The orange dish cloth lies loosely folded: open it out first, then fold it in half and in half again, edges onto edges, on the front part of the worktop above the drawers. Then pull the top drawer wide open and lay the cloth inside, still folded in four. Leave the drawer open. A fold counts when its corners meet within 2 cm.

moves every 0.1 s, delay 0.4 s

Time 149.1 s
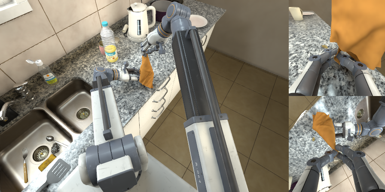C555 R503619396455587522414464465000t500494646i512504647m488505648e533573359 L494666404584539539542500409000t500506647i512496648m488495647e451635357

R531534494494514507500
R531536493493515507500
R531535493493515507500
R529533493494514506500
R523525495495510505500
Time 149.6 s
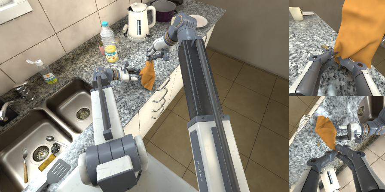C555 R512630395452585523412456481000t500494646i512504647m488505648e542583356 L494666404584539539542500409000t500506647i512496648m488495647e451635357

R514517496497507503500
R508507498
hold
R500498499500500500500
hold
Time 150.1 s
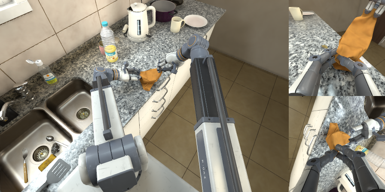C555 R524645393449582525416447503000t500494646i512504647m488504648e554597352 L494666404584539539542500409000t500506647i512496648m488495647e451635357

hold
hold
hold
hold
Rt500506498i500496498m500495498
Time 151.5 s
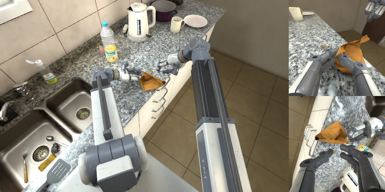C555 R525646393449582526416446504019t500481646i512517646m488517647e554598352 L494666404584539539542500409000t500506647i512496648m488495647e451635357

hold
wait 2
R503498497499502501500t500498500i500502500m500503500 L500496499499499501500
R505496496499504502500t500496500i500504500m500504500 L500493500497498503500
R509493493498508504500 L499488501495496506500
R512490491497512505500 L499484502492494508500
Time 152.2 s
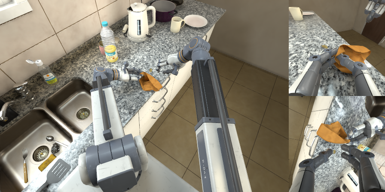C555 R525646393449582526416446504020t500481646i512518646m488518647e554598352 L494666404584539539542500409000t500506647i512496648m488495647e451635357

R516489489496516506500 L499481502490492510500
R516488488496517507500 L499479503489492511500
R513490488496518508500 L498478504489492512500
R509493488496517508500t500499500i500501500m500501500 L498478504489491511500
R504496490497516508500 L498479503489488508500
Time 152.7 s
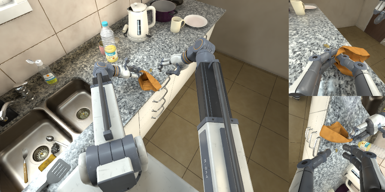C555 R529643390448580530421442520028t500477646i512522646m488522647e559597346 L493661405576552540549495413000t500506647i512496648m488495647e455625357

R501498492497515508500m500501500 L499480502489485505500
R499499494498515509500 L499480502490484504500
R499500494498515509500 L499480502490484504500
R499501494498515509500 L499480502489484503500
R498501494497515509500 L499480503489484503500
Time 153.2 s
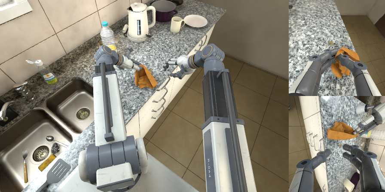C555 R533640385448576540437435542029t500476646i512523646m488522647e562597337 L492653407560569540563489423000t500506647i512496648m488495647e460611358

R497501494497515509500 L499480503489485503500
R496501494498515509500 L499480503489485504500
R496501494498515509500 L499480503489484504500
R496502494498515509500 L499481503489484504500
R495502494498514509500 L499481502489484503500
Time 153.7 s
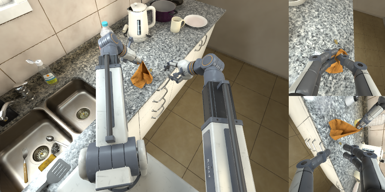C555 R532641383448569550461429559030t500476646i512523646m488523647e561600328 L491643409545580540582481447000t500506647i512496648m488495647e467599359

R495503493498514509500 L499480502489484503500
R495502494498515509500 L499480503489484503500
R494502494498515509500 L499480503489485504500
R494502495498515509500 L499481503489485504500
R494503495498515509500 L499481503489484504500
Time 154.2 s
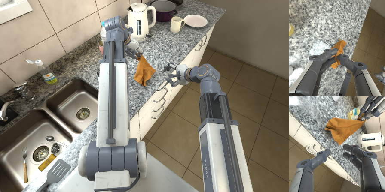C555 R530642381452563561492428569030t500476646i512523646m488523647e556605318 L489634411528590533595478478000t500506647i512496648m488495647e474585366

R494502496498515509500 L499480504489484503500
R493502496498514509500 L499481503490484503500
R493503496497513511500 L500483502491485503500
R492504495497512513500 L500486501493485502500
R491505496498511515500 L500489501495485501500
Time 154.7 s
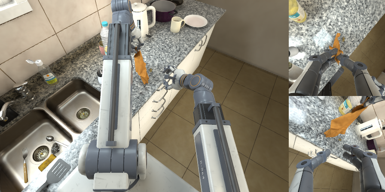C555 R527644379460559570522431570030t500476646i512523646m488523647e550608311 L489624412515597521598483509000t500506647i512496648m488495647e480573375

R490505497498511516500 L500491501497484501500
R489505497498510517500 L500492501498484501500
R489505498498510517500 L500492500498485500500
R488505498498510516500 L500492500497485500500
R488505499498510516500 L500492500497485500500
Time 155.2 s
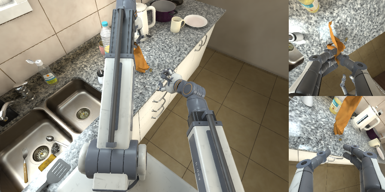C555 R523646378462553576550443565030t500476646i512523646m488523647e546613306 L488618414508599513592488537000t500506647i512496648m488495647e483567382

R488505499498509517500 L500492501497485501500
R488505499498509517500 L500492500498485501500
R488505499498510517500 L501492500498484501500
R488506499498510516500 L501493500498484500500
R488505499499510517500 L500494500498485500500
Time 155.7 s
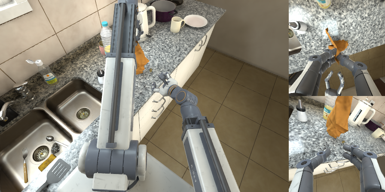C555 R517649378462546580573461557030t500476646i512523646m488523647e543618304 L488615414505599510581490558000t500506647i512496648m488495647e485564384

R488505499499509516500 L500495500498485500500
R490504499499508514500 L500496500498487501500
R492503499498506511500 L500498500498489501500
R495501499499504507500 L500502500497487500500
L501507500496484500500
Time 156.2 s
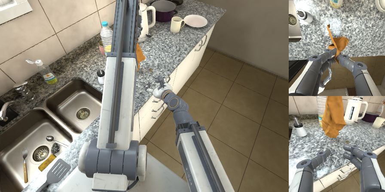C555 R510652378463537586590490543030t500476646i512523646m488523647e536625301 L488613415502600507560494579000t500506647i512496648m488495647e486561387

L501512500496483500500
L501514499497486500500
L500509498498491500500
hold
hold
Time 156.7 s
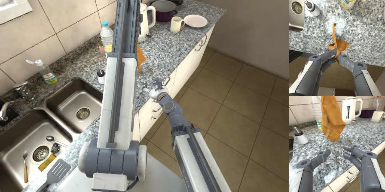C555 R508653378465534587593500537030t500476646i512523646m488523647e534627300 L488615415500600501539499592000t500506647i512496648m488495647e487563390

hold
hold
hold
hold
hold
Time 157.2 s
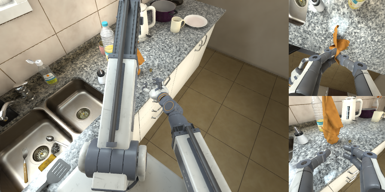C555 R508653378465534587593500537030t500476646i512523646m488523647e534627300 L488618415500600499532501595000t500506647i512496648m488495647e487565391

hold
hold
hold
hold
hold
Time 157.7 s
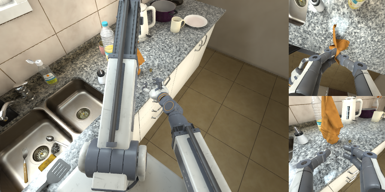C555 R508653378465534587593500537030t500476646i512523646m488523647e534627300 L488618415500600499532501595000t500506647i512496648m488495647e487565391

hold
hold
hold
hold
hold
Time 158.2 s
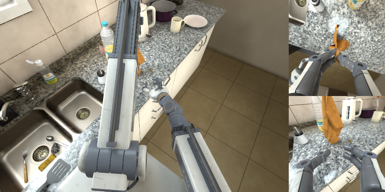C555 R508653378465534587593500537030t500476646i512523646m488523647e534627300 L488618415500600499532501595000t500506647i512496648m488495647e487565391

hold
hold
hold
R501499500 L500495500501504500500
R502499500 L500491501502508500500
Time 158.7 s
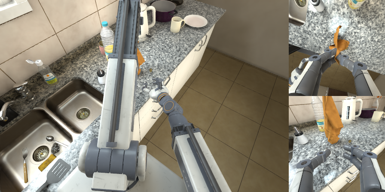C555 R508653378465534587593500537030t500476646i512523646m488523647e534627300 L488618415500600499532501595000t500506647i512496648m488495647e487565391

R503499501500498500500 L500487502503513500500
R504499501500497500500 L500484502503517500500
R505499502500497501500 L500484502503519500500
R506499502500497500500 L500486502503518500500
R506499503500496500500 L500490501502518500500
R506499503500496500500 L500494500501518501500
R507499503500496500500 L500497500500519501500
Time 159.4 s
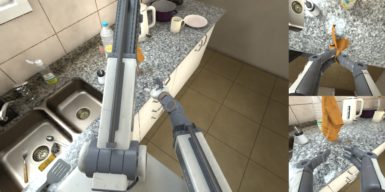C555 R509654379463534586592500540030t500476646i512523646m488523647e536627302 L488613416500600503550497587000t500506647i512496648m488495647e487561390

R507499503500496500500 L500498500500519501500
R507499503500496500500 L500498499500519501500
R507498503500496501500 L500499499500519501500
R507498503500496500500 L500499499500519501500
R507499503500496500500 L500498500500519501500
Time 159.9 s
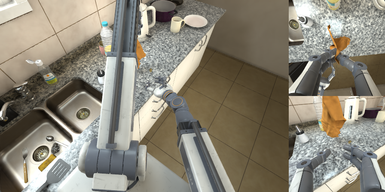C555 R512654381457535583589500546030t500476646i512523646m488523647e541628305 L488610417501600505575496566000t500506647i512496648m488495647e487559391

R506499503500496500500 L500498500501519501500
R506499503500496500500 L500498500501519501500
R507499503500496500500 L500498499500519501500
R507499503500496500500 L500498500500519501500
R507499503501496500500 L500498500500519501500
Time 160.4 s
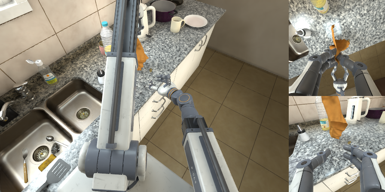C555 R515654382451535580586501552030t500476646i512523646m488523647e546628309 L487610418500600505592498538000t500506647i512496648m488495647e486558391

R506499503501496500500 L500499500500519501500
R506499502500496501500 L500498499500519501500
R507499503500496501500 L500498499501519501500
R507499503500495500500 L500498499501519501500
R507499503500495500500 L500499500500519501500
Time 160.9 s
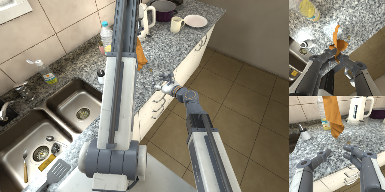C555 R518654384446534577582500558030t500476646i512523646m488523647e551628313 L487610418500600505600499506000t500506647i512496648m488495647e486558391

R507498503500496500500 L500499500500519501500
R506499503500496500500 L500499500500519501500
R506499503500496500500 L500498500500519501500
R507499503500496500500 L500498500500519501500
R507499503500496500500 L500498500500519501500
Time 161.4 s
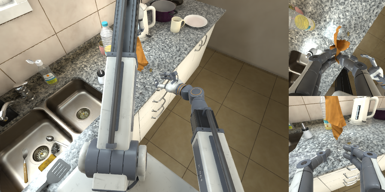C555 R521654386440534573578501563030t500476646i512523646m488523647e556629317 L487610418500600505597501476000t500506646i512496648m488495647e486558391

R506499503500496500500 L500499499500519501500
R506499503500496500500 L500499499500519501500
R506499502500496500500 L500499499501519500500
R507499503500496500500 L500499500501519500500
R507499503500496500500 L500499500500519501500
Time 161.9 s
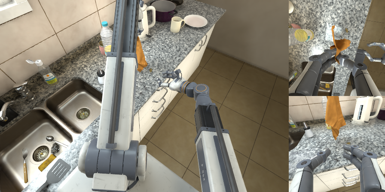C555 R525654388435534568573501569030t500476646i512523646m488523647e561629322 L487610419500600505582503443000t500506646i512496648m488495647e486558392

R507499503500496500500 L500499500500519501500
R506499503500496500500 L501499500500519501500
R506499503500496500500 L500499499500519501500
R506499503500496500500 L500499499500519501500
R507499503500496500500 L500499499501519501500
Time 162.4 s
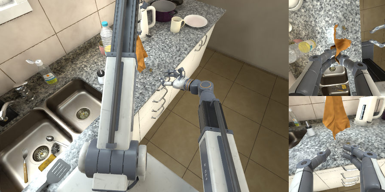C555 R528654390430534563568501574030t500476646i512523646m488523647e566629327 L487610420500600505559504419000t500506646i512496648m488495647e486559393

R507498503500496500500 L500499499501518501500
R506498503500496500500 L500499499500518501500
R505499503500496500500 L500499499500517501500
R505499502501496500500 L500504500499517501500
R505499501501497500500 L500510500497517501500
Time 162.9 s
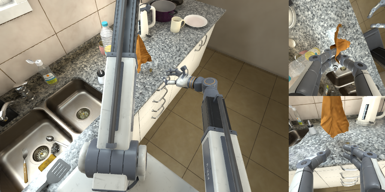C555 R530655392427535559563502578030t500476646i512523646m488523647e570629331 L487610420500600505532505405000t500506646i512496648m488495647e486559393

R504499501500498501500 L500514500496516501500
L500513499497514500500
R501498500500499500500 L500507499498509500500
R500498499
L500499499
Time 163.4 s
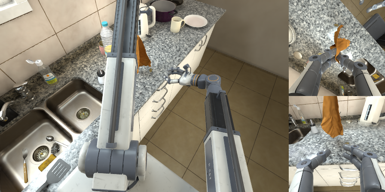C555 R533655393423534554557501582030t500476646i512523646m488523647e575630337 L487614420500600503499503400000t500506646i512496648m488495647e486562395

hold
hold
hold
hold
hold
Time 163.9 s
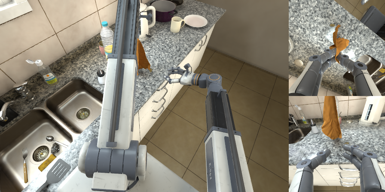C555 R534655394422534553556502583030t500476646i512523646m488523647e575630337 L487617420500600500488500401000t500506646i512496648m488495647e486564396

hold
hold
hold
hold
R495500504500501500500
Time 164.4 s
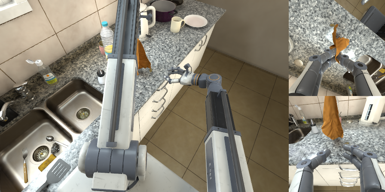C555 R533655394422534553556502583030t500476646i512523646m488523647e575630337 L487617420500600500489500401000t500506646i512496648m488495647e486564396

R489501511500503500500
R480504523499505500500
R473505532499506500500
R468507537499507499500
R468507536499507499500
R473507529499505500500
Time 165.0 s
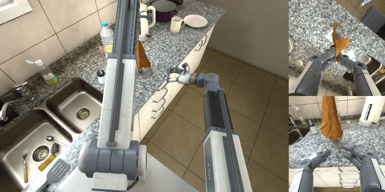C555 R529656399424534555559502581030t500476646i512523646m488523647e571631340 L487617420500600500489500401000t500506646i512496648m488495647e486564396

R478506521500503500500
R482506516
R483506514
R485506512
R487506510
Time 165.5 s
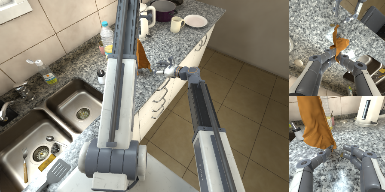C555 R516660415429536561566503575030t500476646i512523646m488523647e557634353 L487617420500600500489500401000t500506646i512496648m488495647e486564396

R492503506
hold
hold
hold
hold
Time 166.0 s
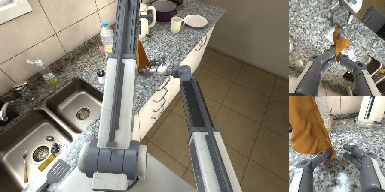C555 R509663421430536561566503575030t500476646i512523646m488523647e551636358 L487617420500600500489500401000t500506646i512496648m488495647e486564396

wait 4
Rt500503500i500499500m500498500
Rt500506500i500495500m500495500
Rm500495500
Rt500506500i500495500m500495500
Rt500506500i500495500m500495500
Rt500506500i500495500m500495500
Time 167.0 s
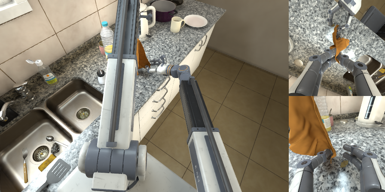C555 R508663421430536561567503575026t500479646i512522646m488521647e550637359 L487617420500600500489500401000t500506646i512496648m488495647e486564396

Rt500506500i500495500m500494500
Rt500506500i500495500m500494500
Rt500506500i500495500m500494500
Rt500505500i500495500m500494500
Rt500506500i500495500m500494500
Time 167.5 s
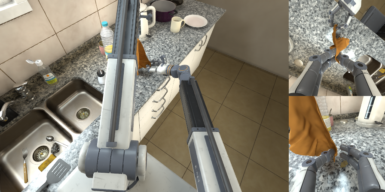C555 R508663421430536561567503575009t500488646i512514647m488513647e550637359 L487617420500600500489500401000t500506646i512496648m488495647e486564396

Rt500506500i500495500m500494500
Ri500495500m500493499
Rt500503499i500494500
Ri500493499
Rt500507497i500496498
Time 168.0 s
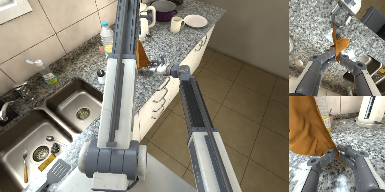C555 R508663421430536561567503575000t500495646i512508647m488507648e550637359 L487617420500600500489500401000t500506646i512496648m488495647e486564396

Rt500508496i500496497m500493497
hold
hold
hold
hold
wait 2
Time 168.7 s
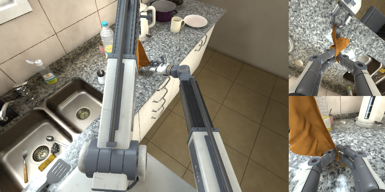C555 R508663421430536561567503575000t500495647i512506647m488505648e550637359 L487617420500600500489500401000t500506646i512496648m488495647e486564396

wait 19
R502496497499500498500 L499498499500501500500
R504492495498500496500 L498499501500503500500
R506485492496500492500 L496499504500506500500
R509480489494500488500 L494500507500508500500
R511476487492500484500 L493500509501510500500
R512475486491500482500 L492501509501511500500
R511473486491500482500 L493501509500512500500
R511473486491500482500 L494503508500512500500
R510476487491500482500 L496505508501511500500
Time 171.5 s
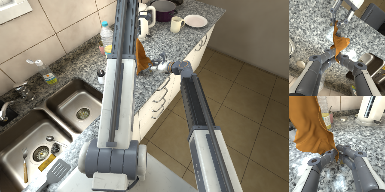C555 R511658418435549559567499575000t500495647i512506647m488505648e550623357 L485617423500600500480500402000t500506646i512496648m488495647e484564399

R508479489492501482500 L497508507502509499500
R506481491492502482500 L499510506503507499500
R505481491492502482500 L500511505503507499500
R505481491492502481500 L501511505503507499500
R504482491493502481500 L501512506502508499500
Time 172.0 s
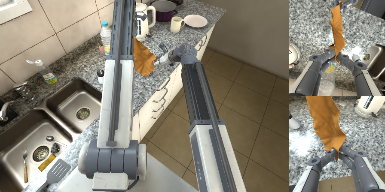C555 R517648412452572550565491575000t500495647i512506647m488505648e546605356 L482619427500600500463500407000t500506646i512496648m488495647e482566403

R504482491493502481500 L501513506502508499500
R505482491492502482500 L501512505502507499500
R504483491492502483500 L501511504503507499500
R504485493494502485500 L501510504502506499500
R503489494496502489500 L501507503502505499500
